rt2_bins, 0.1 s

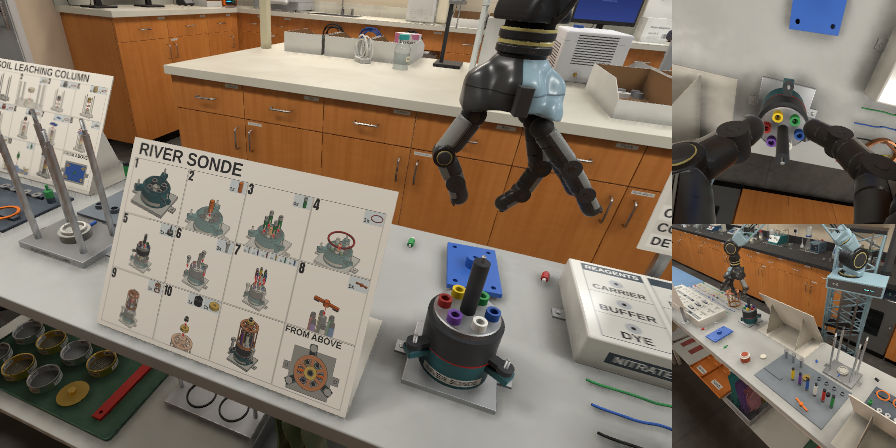R 505 -576 253, 0 0 -100, -7 -100 0, 36, tips 0 -31 175, 30 124 157, 0 29 178, -30 125 157. Base. Camera 3 -413 480, 86 6 -51, 11 -99 6

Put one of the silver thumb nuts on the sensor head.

0 142 139 127 128 128 134 194 128 128 128 128 128 128 128 128 128 128 128 128 128 128 128
